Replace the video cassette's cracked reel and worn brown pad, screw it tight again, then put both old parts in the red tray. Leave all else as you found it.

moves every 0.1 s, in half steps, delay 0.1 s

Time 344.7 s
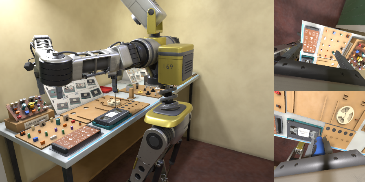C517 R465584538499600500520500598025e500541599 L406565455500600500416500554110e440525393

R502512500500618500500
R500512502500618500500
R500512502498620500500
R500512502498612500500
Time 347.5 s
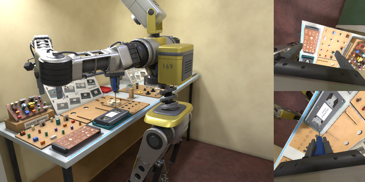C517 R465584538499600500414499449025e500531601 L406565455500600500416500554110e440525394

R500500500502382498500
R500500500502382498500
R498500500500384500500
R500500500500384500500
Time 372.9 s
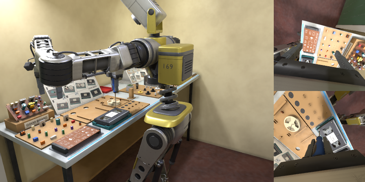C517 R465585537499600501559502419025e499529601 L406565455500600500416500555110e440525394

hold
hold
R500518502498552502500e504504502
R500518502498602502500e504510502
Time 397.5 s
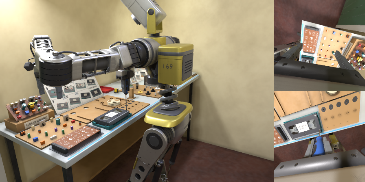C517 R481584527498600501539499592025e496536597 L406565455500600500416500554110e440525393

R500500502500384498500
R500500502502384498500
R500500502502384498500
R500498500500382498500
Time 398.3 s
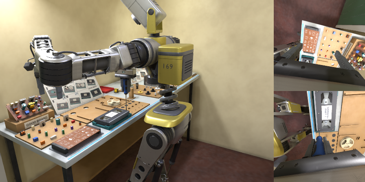C517 R481584528499600501404498529025e496532598 L406565455500600500416500555110e440525394

R498500500502384498500
R498500500500384498500
R500500500500382498500e498482498
R500500500502382500500
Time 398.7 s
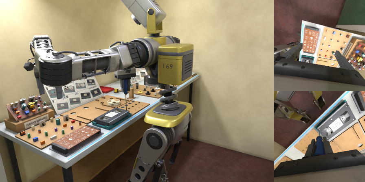C517 R481584528499600501424500435025e496528598 L406565455500600500416500554110e440525394

R500500498502384500500
R498500498502384498500
R498500498502384498500
R500500498500384498500
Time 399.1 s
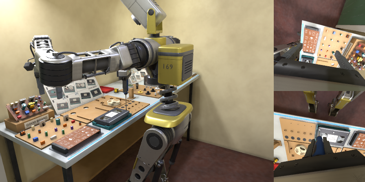C517 R481584527499600501504501400025e495526597 L406565455500600500416500554110e440525394

R502500498500382498500
R500500500502392498500
R500510500502434500500
R500518500500484500500
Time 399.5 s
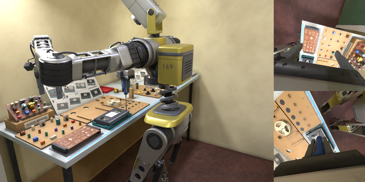C517 R481585527499600501575502434025e495526597 L406565455500600500416500554110e440525394

R500516500500546500500
R500516502498596500500
R500516502498614502500
R500516502498618502500
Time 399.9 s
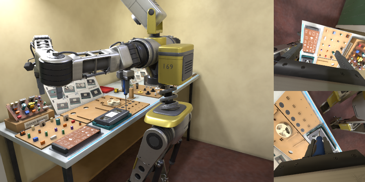C517 R481585527499600501541502409025e495527597 L406565455500600500416500555110e440525394

R500516502498620502500
R500516502498620502500
R500516502498620502500
R500516502498620502500
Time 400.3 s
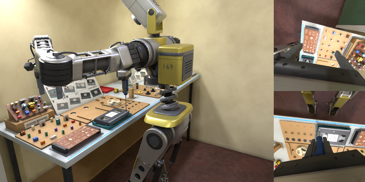C517 R481585527499600502455501411025e495530597 L406565455500600500416500554110e440525394

R502516502498620502500
R502516502498620502500
R502516502498618502500
R502516502498610502500
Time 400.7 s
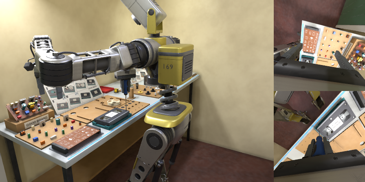C517 R481585527499600501402499480025e496534597 L406565455500600500416500554110e440525394

R500516502498570500500
R500516502500526500500
hold
hold
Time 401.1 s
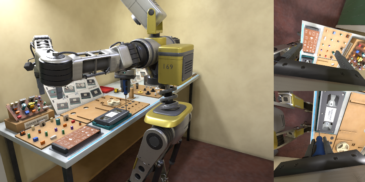C517 R481585527499600501402498521025e496535597 L406565455500600500416500554110e440525394

R500516502500552500500
R502518500498602500500
R502518500498618502500
R502516500498620502500
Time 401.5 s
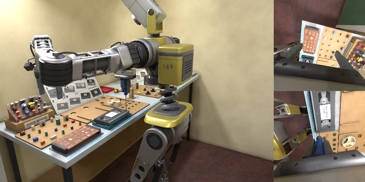C517 R481585527498600501423498564025e497538597 L406565455500600500416500554110e440525394

R500516500498620500500
R500516500498620500500
R500516500498620500500e502500500
R500516500498614502500e502488504
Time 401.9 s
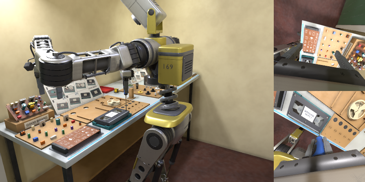C517 R481585527498600501502499600025e497540596 L406565455500600500416500554110e440525394

R500500502500466500500e502512498
hold
hold
hold
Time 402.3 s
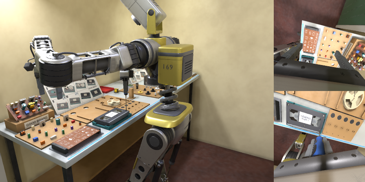C517 R481585527498600501498499600025e497541596 L406565455500600500416500555110e440525394

hold
R500510500500500500500
R500518500500508500500e502502500
R500520500500546500500e500490502
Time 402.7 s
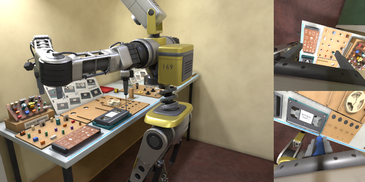C517 R481585527498600501500499600025e497540596 L406565455500600500416500554110e440525394

R498522500498588500500e502500502
R498522500498606500500
R500520500498604502500
R500520500498566500500
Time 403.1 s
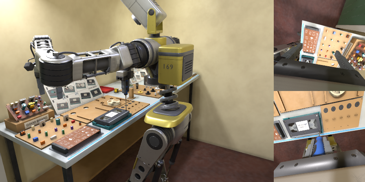C517 R481585527498600502565500576025e496541596 L406565455500600500416500554110e440525394

R500520500498524500500
hold
hold
R500516500500486498500
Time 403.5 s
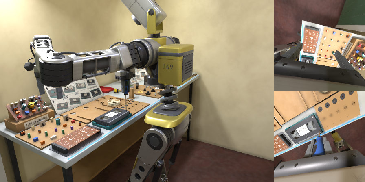C517 R481585527498600502572500569025e497541596 L406565455500600500416500554110e440525394

R500510502500472498500
R502502502498480500500e503488504
R502496500500494500500
Re496486502
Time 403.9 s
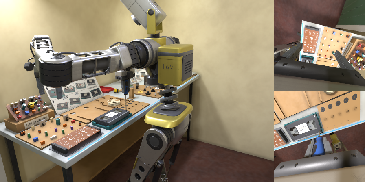C517 R481585527498600501563500578025e497540597 L406565455500600500416500554110e440525394

hold
R500498500
hold
R500498500
R500492500
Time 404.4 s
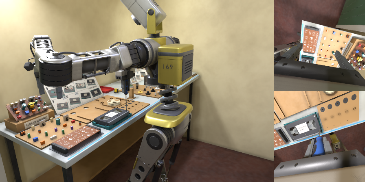C517 R481584527498600502563500578025e496538596 L406565455500600500416500555110e440525394

R500486500
R500478498
R498476498e494470501
R498484500
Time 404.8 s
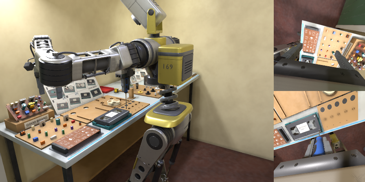C517 R481581527498600501563500578025e495534596 L406565455500600500416500555110e440525394

hold
hold
hold
R500490502
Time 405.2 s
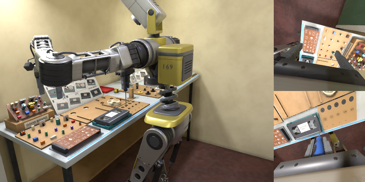C517 R481579527498600502563500578025e495533596 L406565455500600500416500554110e440525394

R501480508
R502476531498504500500
R503478555498510500500
R505486577500514500500
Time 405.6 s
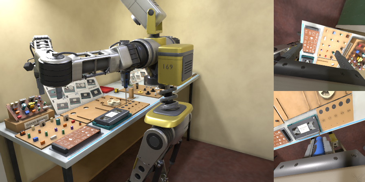C517 R481575533498600500566501575025e501531602 L406565455500600500416500554110e440525394

R505494589500516498500
R504496597500516498500
R506496599500516500500
R506496599500518500500
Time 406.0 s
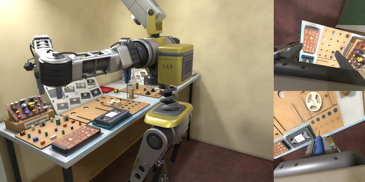C517 R483573555499600500574501567025e522530614 L406565455500600500416500554110e440525394

R506496599500518498500
R504494597502516498500
R505494595502516500500
R504496597500516500500
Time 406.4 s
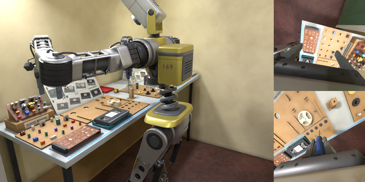C517 R484572576500600500583500556025e541529618 L406565455500600500416500554110e440525394

R504498599500514500500
R504500597500514500500
R503502589500514500500
R505506573
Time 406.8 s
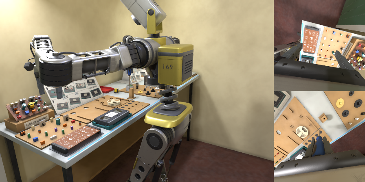C517 R485572598500600499588500547025e553529618 L406565455500600500416500554110e440525394

R507508557502502500500
R507506543
R503504529e512494499
R500502514
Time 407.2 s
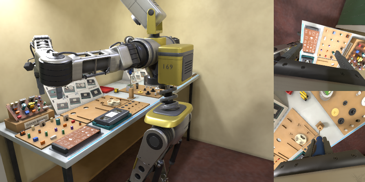C517 R486574608500600500589500546025e557528618 L406565455500600500416500554110e440525394

R500500504
hold
hold
R502508500
R504516500
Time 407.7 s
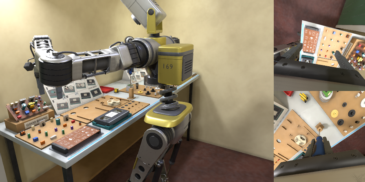C517 R486574608500600500589500546025e557528618 L406565455500600500416500555110e440525394

R502518500
R500516500
R500510498
hold
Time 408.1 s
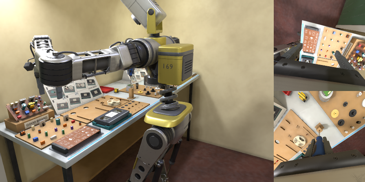C517 R486578609500600500589500546025e558529618 L406565455500600500416500554110e440525394

hold
R500524500
R500548498
R502556498
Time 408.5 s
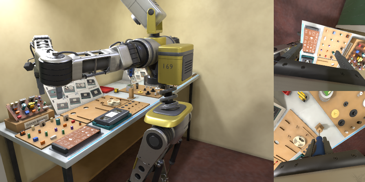C517 R486582608500600500589500546025e558531618 L406565455500600500416500554110e440525393

R502554498
R502540500
R502524500
hold
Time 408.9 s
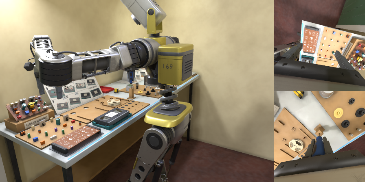C517 R487592608500600500589500546025e558533617 L406565455500600500416500554110e440525393

R500502498500500498531
R500500498
hold
hold
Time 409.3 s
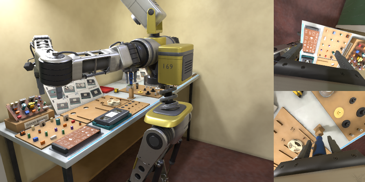C517 R487593608500600500589500546056e558533617 L406565455500600500416500554110e440525394

hold
hold
R500486502
R500470502
R502452500
